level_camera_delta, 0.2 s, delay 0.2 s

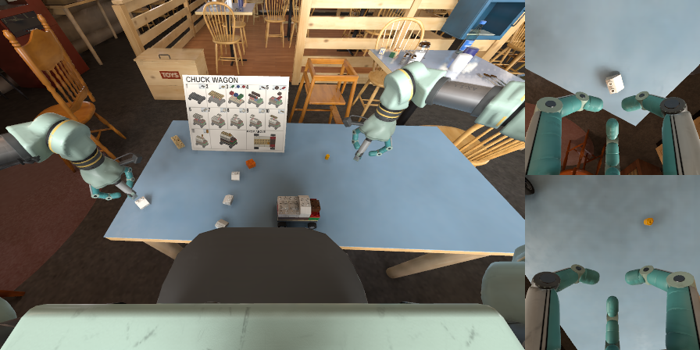R 345 433 435, 0 100 0, 69 0 73, 40, tips 0 -28 133, 24 14 133, -25 14 133. L -441 486 307, 0 100 0, 88 0 -48, 30, tips 0 23 133, 20 -12 133, -20 -12 133. Base. Head 0 52. Camera 1283, 0 79 62, 100 0 0

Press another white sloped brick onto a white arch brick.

R500500500500500500501t500500500i500500500m501500500 L502551500500497500483t500492499i492504500m509505500 B500500500 E501500
